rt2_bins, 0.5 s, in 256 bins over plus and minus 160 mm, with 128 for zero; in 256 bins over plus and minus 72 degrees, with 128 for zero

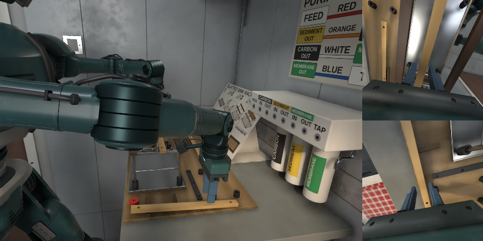R 537 -27 55, -4 0 -100, -7 100 0, 32. L 394 265 159, 5 1 -100, -100 -8 -5, 30. Base. Camera 398 -526 432, 11 95 -31, 99 -10 3

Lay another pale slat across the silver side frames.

0 126 128 118 128 128 128 181 128 128 128 128 128 128 186 128 128 128
